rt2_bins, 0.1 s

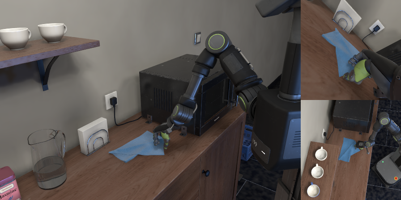R 387 -343 46, 1 1 -100, 63 -77 0, 35, tips 16 24 114, 25 74 114, 7 76 114, -12 46 64, -26 44 58. Camera 514 641 690, -8 -92 -39, -99 10 -3

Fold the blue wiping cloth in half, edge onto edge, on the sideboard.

0 129 127 121 128 128 126 146 128 128 128 128 128 128 128 128 128 128 128 128 128 128 128
